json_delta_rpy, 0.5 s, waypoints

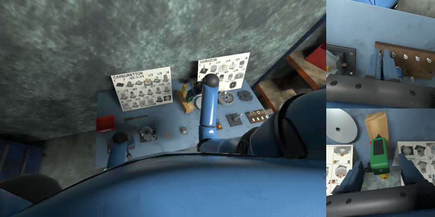R 506 -302 239, 31 7 -95, -21 98 0, 70. L 295 170 61, 0 0 -100, -1 100 0, 8. Base. Camera 93 -12 931, 45 -9 -89, -20 -98 0

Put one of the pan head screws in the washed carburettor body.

{"right": {"position": {"x": -0.2, "y": -0.1, "z": 0.1}}, "left": {"position": {"x": 18.4, "y": -117.7, "z": 61.7}, "rotation": {"roll": 0.9, "pitch": 0.7, "yaw": 0.0}, "grip": 0.00}, "base": {"forward": 0.0, "left": -0.1, "turn_left": 0.0}}
